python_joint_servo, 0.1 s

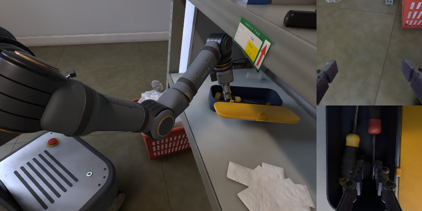R joints 44 14 72 -6 -103 -132, 635 -392 417, 19 -30 -93, -86 -52 -1, 18. L joints -37 32 130 25 -46 169, 398 225 279, 64 -23 -73, -46 -88 -13, 106. Torso joints 178. Camera 8 -505 871, 62 44 -66, 59 -81 2
right.servo_j([0.767, 0.252, 1.263, -0.096, -1.799, -2.301])
right.gripper.move(0.018)
left.servo_j([-0.637, 0.552, 2.267, 0.431, -0.803, 2.948])
left.gripper.move(0.106)
torso.move(0.178)

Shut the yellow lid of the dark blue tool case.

right.servo_j([0.751, 0.232, 1.331, -0.165, -1.813, -2.312])
left.servo_j([-0.638, 0.554, 2.268, 0.431, -0.801, 2.949])
